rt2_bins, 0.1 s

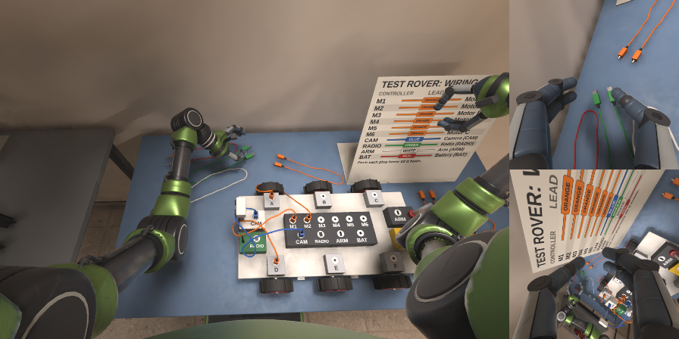R 529 -504 1167, 39 23 -89, -80 -39 -45, 24, tips 0 -22 145, 12 20 147, -12 20 146. L 641 29 908, 47 -65 -60, -86 -19 -47, 50, tips 0 34 145, 12 -33 146, -12 -33 147. Base. Head -1 60. Camera 101 -4 1647, 50 -1 -87, -3 -100 0

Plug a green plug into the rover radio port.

0 128 128 128 128 128 128 206 128 128 128 128 128 128 128 128 128 128 128 123 127 135 129 155 128 128 128 128 128 128 128 128 128 128 128 128 128 128
